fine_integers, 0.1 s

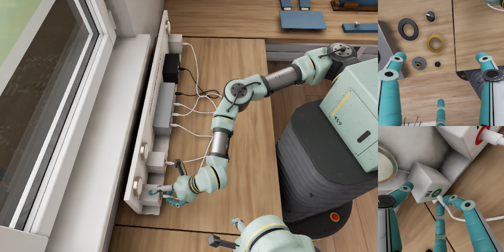R 720 -23 775, 64 -18 -74, -72 19 -67, 47, tips 0 -68 147, 10 8 147, -12 5 147. L 561 244 991, 0 0 -100, 0 -100 0, 142, tips 0 82 147, 71 -41 147, -71 -41 147. Base. Camera 684 253 1690, -11 -50 -86, -96 29 -4
71993,-2282,77454,-15709,20580,-7919,4666,0,-6827,14702,955,761,14732,-1241,534,14750,56086,24382,99081,31406,8,-22,14210,0,8200,14657,7109,-4104,14653,-7109,-4106,14653,0,0,0

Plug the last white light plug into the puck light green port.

72267,-2467,77490,-15686,20578,-7958,3158,0,-6826,14706,-55,464,14241,-213,394,14327,56108,24367,99071,31417,7,-34,14210,0,8202,14656,7109,-4105,14653,-7109,-4106,14653,12,10,3
